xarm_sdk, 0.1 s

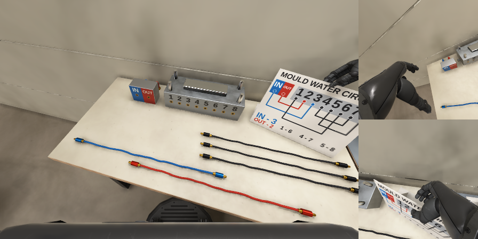R 506 -579 250, -12 61 -79, 82 -38 -42, 32, tips 15 24 124, 21 70 125, 4 70 125, -13 71 121, -27 73 109. L 434 354 554, 0 0 -100, -100 0 0, 96, tips 15 12 123, 24 -105 124, 6 -106 125, -10 -40 66, -21 -39 59. Base. Head 0 52. Camera 67 -2 591, 61 0 -79, 0 -100 0
right.set_servo_cartesian([506.2, -578.8, 250.0, -151.9, -27.0, 51.7])
right.set_gripper_position(280)
right.move_thumb(15.0, 23.5, 124.3)
right.move_index(21.2, 70.2, 125.3)
right.move_middle(3.7, 70.2, 125.4)
right.move_ring(-12.8, 70.6, 121.5)
right.move_little(-27.4, 72.6, 108.8)
left.set_servo_cartesian([433.6, 353.9, 554.0, -179.8, 0.0, -90.0])
left.set_gripper_position(850)
left.move_thumb(15.1, 12.3, 123.0)
left.move_index(24.0, -105.4, 124.4)
left.move_middle(5.9, -106.2, 125.3)
left.move_ring(-10.0, -40.1, 66.4)
left.move_little(-21.0, -38.6, 59.3)
base.move(0.0, 0.0, 0.0)
head.move(0.0, 52.1)

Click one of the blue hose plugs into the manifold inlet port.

right.set_servo_cartesian([506.6, -576.1, 278.0, -153.3, -26.1, 53.3])
right.set_gripper_position(343)
right.move_thumb(15.0, 19.5, 124.3)
right.move_index(21.3, 74.2, 125.3)
right.move_middle(3.7, 74.2, 125.4)
right.move_ring(-12.8, 74.6, 121.5)
right.move_little(-27.4, 76.6, 108.8)
left.set_servo_cartesian([435.2, 354.7, 553.3, -179.8, 0.0, -90.0])
left.move_thumb(15.0, 12.0, 123.1)
left.move_index(24.0, -105.4, 124.3)
left.move_middle(6.0, -106.2, 125.3)
left.move_ring(-10.0, -40.2, 66.1)
left.move_little(-21.5, -38.4, 59.8)
base.move(-0.1, -0.1, 0.0)
